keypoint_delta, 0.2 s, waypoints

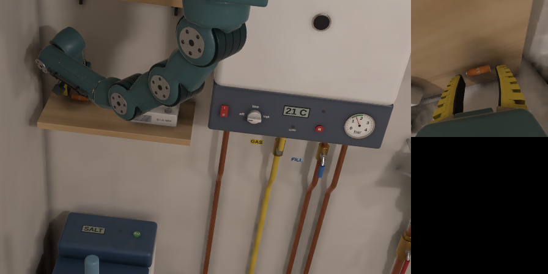R -257 994 1579, 7 90 43, -99 0 14, 65. Camera 2131, 6 57 82, 99 -10 0

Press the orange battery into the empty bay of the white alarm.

R501500500475501503521499497
